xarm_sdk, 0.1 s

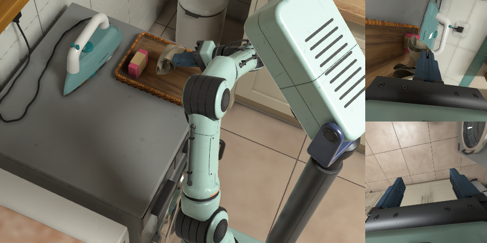R 295 -105 266, 0 0 -100, 0 100 0, 94. L 352 428 166, -10 89 -45, -3 45 89, 3. Camera -514 88 1354, 49 17 -85, 41 -91 5
right.set_servo_cartesian([295.2, -104.7, 265.6, 180.0, 0.1, 180.0])
right.set_gripper_position(850)
left.set_servo_cartesian([352.3, 427.5, 166.3, 117.0, -1.0, -174.1])
left.set_gripper_position(28)

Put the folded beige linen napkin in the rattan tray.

left.set_servo_cartesian([395.2, 452.7, 167.4, 117.7, -0.1, -175.6])
left.set_gripper_position(0)
